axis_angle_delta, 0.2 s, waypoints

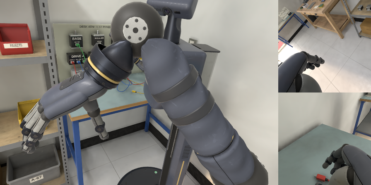R -63 -762 86, -46 -38 -80, -65 76 1, 19, tips 15 23 124, 15 71 125, 6 43 74, -10 40 66, -21 39 60. L 389 470 432, 0 0 -100, -100 0 0, 96, tips 15 12 123, 21 -106 124, 4 -106 125, -13 -107 122, -28 -104 102. Base. Camera 331 744 666, -19 -87 -46, -98 17 9

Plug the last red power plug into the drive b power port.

right position: -0.4 0.0 -2.2; rotation: -0.67 0.23 -0.70 0.9; gripper: 1.9; thumb: 0.0 0.0 0.0; index: 0.0 0.0 0.0; middle: 0.0 0.0 0.0; ring: 0.0 0.0 0.0; little: 0.0 0.0 0.0
left position: 0.0 0.0 0.0
base: 0.0 0.0 0.0
